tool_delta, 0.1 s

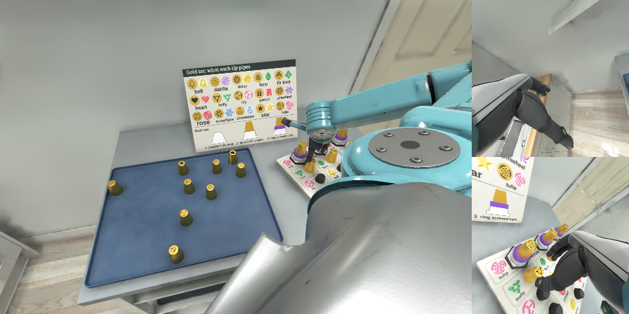R 258 487 488, 0 100 0, 70 0 72, 51, tips 15 14 125, 21 79 125, 4 80 126. L -506 -24 28, 0 100 0, 79 0 -62, 96, tips 15 12 123, 21 -106 124, 4 -106 125. Base. Head -52 46. Camera 1403, 0 72 69, 100 0 0

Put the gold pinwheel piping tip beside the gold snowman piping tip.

R506494477500500496500t500500500i500501500m500500500 L500500500 B500500500
